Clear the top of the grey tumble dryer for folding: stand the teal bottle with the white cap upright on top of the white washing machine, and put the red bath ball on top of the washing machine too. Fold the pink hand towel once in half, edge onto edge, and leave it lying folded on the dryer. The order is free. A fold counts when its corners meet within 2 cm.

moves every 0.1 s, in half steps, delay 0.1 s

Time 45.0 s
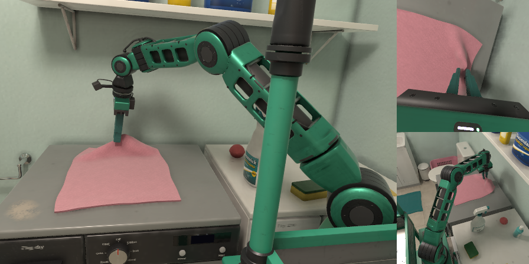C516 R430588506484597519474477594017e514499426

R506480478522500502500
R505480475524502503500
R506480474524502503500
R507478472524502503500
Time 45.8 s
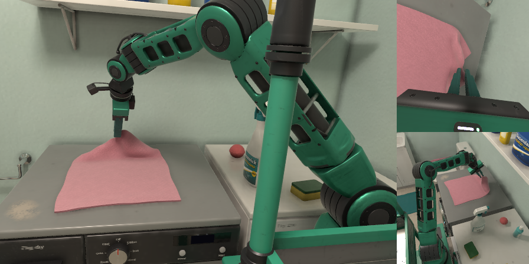C516 R433579497481585549477447582013e515489389

R507484469522502502500e488514446
R501502498500500500497e486512527
Re485510556
hold
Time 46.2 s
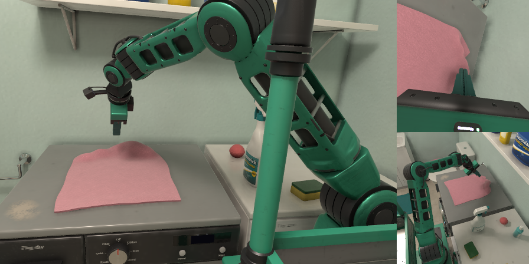C516 R434578495481581555478441578000e515488378

R497498489
hold
hold
R499502497499502502500
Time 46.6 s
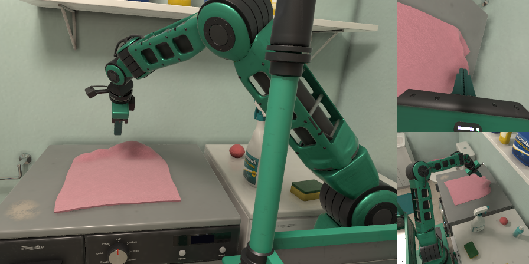C516 R434578494481581555478442578000e515488381

R497502498496504502507
R495500501495510504500
R492500505495514504511
R490502506493518508500
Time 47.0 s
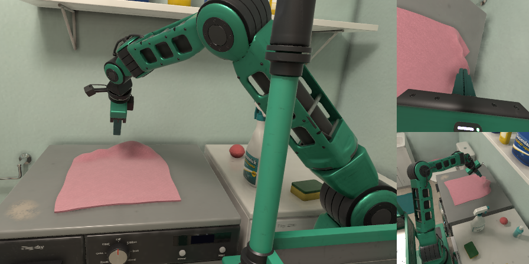C516 R433578495482582554483444581001e515488383

R486502508489522510507
R485502510488526512500
R484504511488528512507
R485504510488528512500
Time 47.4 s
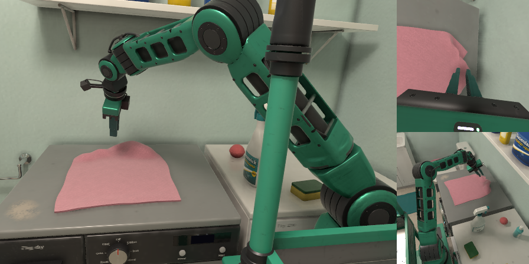C516 R430578497485585550501449586026e513490389

R485504510488530512507
R484504507488528512500
R483506509488528512506
R486504508488528512500
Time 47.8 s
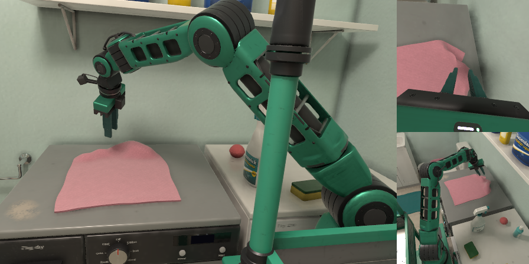C516 R427579500488588546524458588039e511493397

R486506508488528512507
R488506509487528513500
R485508510487528513507
R486508508488528512500
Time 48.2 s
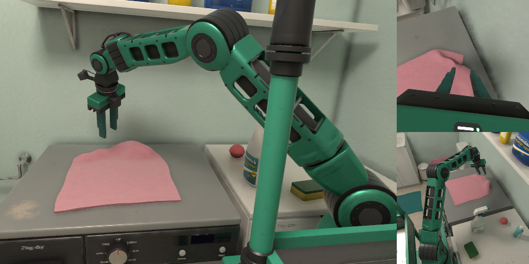C516 R424580502489591540545469584053e510496406

R484510507488528512507
R487508506488528512500
R489508507488528512503
R487508506488530512500
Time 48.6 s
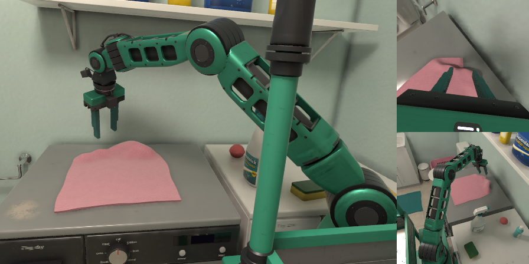C516 R420582504489593534564481574063e509499415

R487510506489530507503
R487512506490530506500
R488520509490532506503
R489518507490532506500
